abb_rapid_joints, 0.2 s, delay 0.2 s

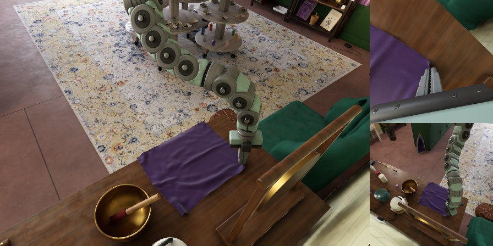R joints -51 8 19 14 32 -26 73, 602 199 16, 14 5 -99, 65 75 13, 3. Torso joints 565. Base. Camera 854 -314 775, -52 43 -74, 59 80 5
MoveAbsJ [-50.9,7.5,18.6,14.3,32.1,-25.8,73.0], vmax, fine, tool0;
g_MoveTo 2.6;
Set_torso [565.2];
Set_base [0.0,0.0,0.0];

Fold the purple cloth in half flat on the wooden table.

MoveAbsJ [-52.5,7.5,18.0,13.2,28.5,-20.5,74.1], vmax, fine, tool0;
g_MoveTo 5.4;
